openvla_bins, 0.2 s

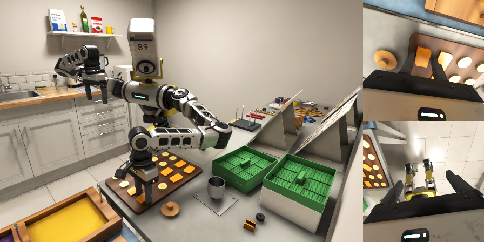R -400 -102 918, 0 94 35, -83 -19 52, 110. L -127 249 649, -1 94 34, -72 -25 65, 41. Base. Camera 486, 0 -94 -35

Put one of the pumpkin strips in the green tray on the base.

128 128 128 128 128 128 255 128 128 128 128 127 128 89 128 128 128
